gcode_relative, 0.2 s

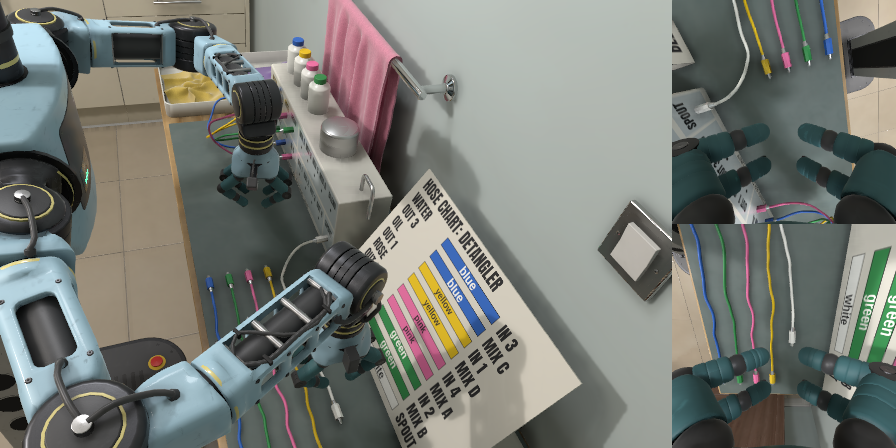R 417 -384 909, 0 0 -100, 100 0 0, 24, tips 19 -20 109, 19 20 109, -19 20 109, -19 -20 109. L 394 -6 920, -2 0 -100, -95 32 1, 23, tips 19 19 109, 19 -20 109, -19 -20 109, -19 20 109. Base. Camera 224 -723 1590, 31 65 -69, 93 -34 10

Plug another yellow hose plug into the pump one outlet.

T1 G91 G1 X-0.3 Y-0.2 Z0.1
T2 G91 G1 X0.3 Y-25.9 Z-14.5 A-0.2 B-0.1 C4.6 S23.5
